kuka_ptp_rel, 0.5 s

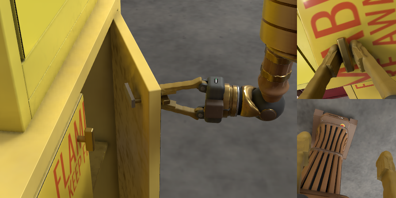R joints 116 22 71 104 111 76 -105, 426 -62 986, 0 0 -100, 0 -100 0, 100. L joints 80 -8 -5 69 -80 -88 -103, 425 414 756, -2 100 0, -5 0 -100, 12. Torso joints 367. Camera -350 343 1289, 82 11 -57, 13 -99 0

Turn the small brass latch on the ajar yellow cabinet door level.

R: PTP_REL {A1 0.04, A2 0.07, A3 0.02, A4 0.03, A5 0.03, A6 0.03, A7 -0.03}
L: PTP_REL {A1 0.88, A2 6.36, A3 -3.86, A4 5.93, A5 -6.36, A6 6.71, A7 7.36}
L: GRIP(7.3)
